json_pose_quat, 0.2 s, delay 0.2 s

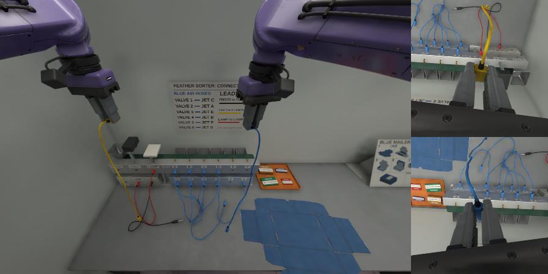R 462 -127 580, 3 1 -100, -24 97 0, 13. L 481 271 590, 3 0 -100, 11 99 1, 17. Base. Head 0 38. Camera 139 -1 787, 79 0 -62, 0 -100 0
{"right": {"position": [0.462, -0.127, 0.580], "rotation": [0.017, -0.121, 0.993, 0.004], "gripper": 0.013}, "left": {"position": [0.481, 0.271, 0.590], "rotation": [0.016, 0.056, 0.998, 0.002], "gripper": 0.017}, "base": [0.000, 0.000, 0.000], "head": [0.000, 0.665]}

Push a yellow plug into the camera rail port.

{"right": {"position": [0.460, -0.126, 0.581], "rotation": [0.018, -0.121, 0.992, 0.003], "gripper": 0.000}, "left": {"position": [0.479, 0.272, 0.591], "gripper": 0.000}, "head": [-0.001, 0.664]}
